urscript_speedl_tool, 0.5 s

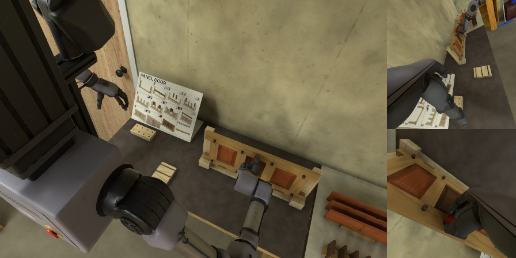R 301 907 627, 45 0 89, -9 99 5, 21, tips 15 28 124, 22 64 125, 5 65 125, -11 40 63, -27 38 57. L -344 767 813, -1 100 0, -100 -1 -6, 96, tips 15 12 123, 26 -105 124, 5 -106 125, -16 -106 122, -40 -102 103. Base. Camera 1141, 2 74 67, 100 -2 0

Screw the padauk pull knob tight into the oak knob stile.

speedl(in_tool([0.000, 0.004, 0.000, -0.01, 0.00, 1.48]), a=5) # right
rq_move(239) # right
set_thumb([0.002, 0.018, -0.012]) # right
set_index([0.000, -0.011, -0.005]) # right
set_middle([0.000, -0.010, -0.005]) # right
set_ring([0.000, 0.001, -0.009]) # right
set_little([0.000, 0.000, -0.005]) # right
speedl(in_tool([0.000, 0.000, 0.000, 0.00, 0.00, 0.00]), a=5) # left
rq_move(0) # left
set_thumb([0.000, 0.000, 0.000]) # left
set_index([0.000, 0.000, 0.000]) # left
set_middle([0.000, 0.000, 0.000]) # left
set_ring([0.000, 0.000, 0.000]) # left
set_little([0.000, 0.000, 0.000]) # left
set_base([0.000, 0.000, 0.000])
